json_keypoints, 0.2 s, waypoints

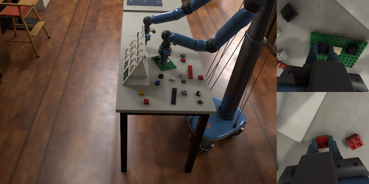R 674 -238 19, 16 15 -98, 66 -75 -1, 31. L 520 19 55, 0 1 -100, 38 -92 -1, 30. Base. Camera 777 1619 1203, -4 -74 -67, -100 2 4
{"right": {"points": [654.6, -256.5, 136.0, 657.3, -219.3, 19.2, 690.8, -257.2, 18.8]}, "left": {"points": [520.1, 18.0, 174.5, 529.5, -4.5, 54.4, 510.3, 42.1, 54.7]}, "base": [0.0, 0.0, 0.000]}

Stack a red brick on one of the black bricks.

{"right": {"points": [654.5, -256.3, 136.0, 667.4, -230.6, 19.1, 680.6, -245.5, 19.0]}, "left": {"points": [518.7, 12.3, 163.0, 522.6, 3.3, 42.9, 514.8, 22.1, 43.0]}, "base": [0.0, 0.1, 0.000]}
